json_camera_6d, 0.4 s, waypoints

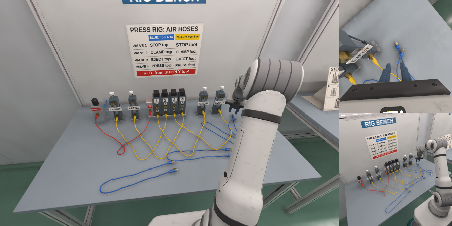R 385 -12 849, 14 56 82, 88 31 -36, 25. Base. Head -6 40. Camera 1431, 0 -77 -64
{"arm": {"position": [0.385, -0.012, 0.849], "rotation": [0.451, -0.771, 0.450, 0.882, 0.307, -0.358], "gripper": 0.025}, "base": [0.000, 0.000, 0.000], "head": [-0.103, 0.697]}

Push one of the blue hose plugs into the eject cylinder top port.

{"arm": {"position": [0.405, 0.000, 0.868], "rotation": [0.682, -0.626, 0.378, 0.713, 0.453, -0.536], "gripper": 0.025}, "base": [0.000, 0.000, 0.000], "head": [-0.102, 0.698]}
